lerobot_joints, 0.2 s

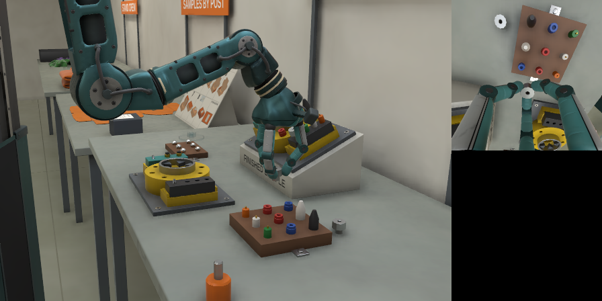R joints -23 -2 112 -14 -72 -161, 412 115 105, 1 -1 -100, -100 -6 0, 19, tips 0 -16 152, 15 9 152, -16 9 152. Torso joints 845. Base. Camera 294 -811 400, 2 96 -27, 100 -2 0
{"j1.pos": -23.4, "j2.pos": -1.6, "j3.pos": 111.9, "j4.pos": -13.7, "j5.pos": -72.3, "j6.pos": -160.6, "grip.pos": 13, "thumb_x.pos": 0.0, "thumb_y.pos": -16.0, "thumb_z.pos": 151.7, "index_x.pos": 15.5, "index_y.pos": 8.9, "index_z.pos": 151.7, "middle_x.pos": -16.4, "middle_y.pos": 9.5, "middle_z.pos": 152.1, "t1.pos": 845.0, "forward.pos": 0.0, "left.pos": 0.0, "turn_left.pos": 0.0}

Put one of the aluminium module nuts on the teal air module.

{"j1.pos": -32.0, "j2.pos": -5.0, "j3.pos": 116.2, "j4.pos": -13.3, "j5.pos": -73.5, "j6.pos": -160.6, "grip.pos": 3, "thumb_x.pos": 0.0, "thumb_y.pos": -2.5, "thumb_z.pos": 145.2, "index_x.pos": -2.0, "index_y.pos": -1.2, "index_z.pos": 141.1, "middle_x.pos": 1.9, "middle_y.pos": -1.1, "middle_z.pos": 141.2, "t1.pos": 845.0, "forward.pos": 0.0, "left.pos": 0.0, "turn_left.pos": 0.0}
